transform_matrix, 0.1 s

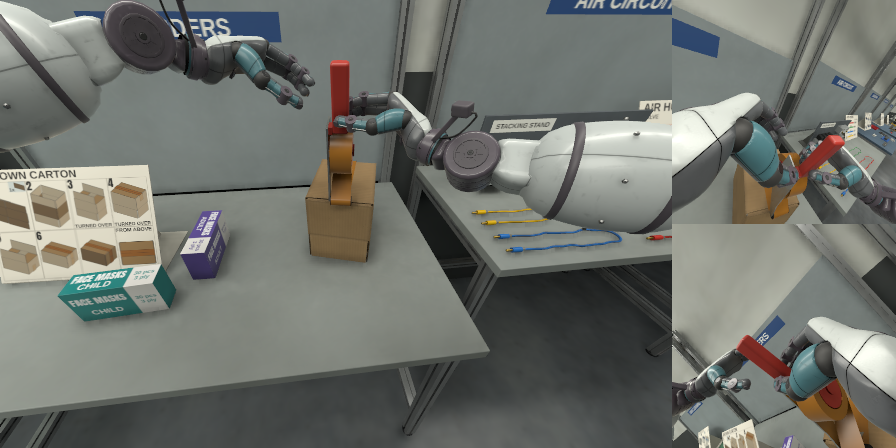R 781 -18 417, 14 99 -7, 95 -11 29, 16, tips 23 40 153, 30 77 154, 6 75 153. L 803 71 460, -3 -83 -55, -97 15 -18, 62, tips 21 -17 153, 30 -99 155, 6 -99 154. Base. Head 0 38. Camera 239 0 569, 79 0 -62, 0 -100 0
right matrix: -0.276 0.951 0.142 0.781 0.111 -0.115 0.987 -0.018 0.955 0.288 -0.074 0.417; gripper: 0.016; thumb: 0.023 0.040 0.153; index: 0.030 0.077 0.154; middle: 0.006 0.075 0.153
left matrix: -0.229 -0.973 -0.028 0.803 -0.531 0.149 -0.834 0.071 0.816 -0.176 -0.551 0.460; gripper: 0.062; thumb: 0.021 -0.017 0.153; index: 0.030 -0.099 0.155; middle: 0.006 -0.099 0.154
base: 0.000 0.000 0.000
head: -0.002 0.663

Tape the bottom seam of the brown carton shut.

right matrix: -0.283 0.949 0.142 0.781 0.111 -0.115 0.987 -0.018 0.953 0.295 -0.073 0.418; gripper: 0.000; thumb: 0.020 0.068 0.143; index: 0.030 0.059 0.147; middle: 0.006 0.068 0.150
left matrix: -0.238 -0.970 -0.043 0.787 -0.461 0.152 -0.874 0.063 0.855 -0.188 -0.484 0.485; index: 0.030 -0.098 0.155
head: 0.000 0.663
